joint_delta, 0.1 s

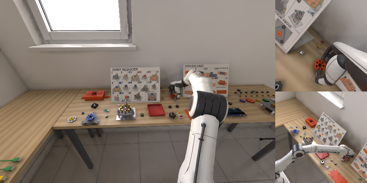R joints 24 38 67 15 56 -66, 788 -212 15, 0 0 -100, 97 23 0, 28, tips 22 31 160, 23 99 159, 9 61 97, -14 57 88, -30 57 79. Torso joints 280. Base. Camera 31 151 586, 83 -4 -56, -5 -100 0

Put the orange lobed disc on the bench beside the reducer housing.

R499496485487519506485t501510496i501493497m500500496r500501496l500501497 B500500500
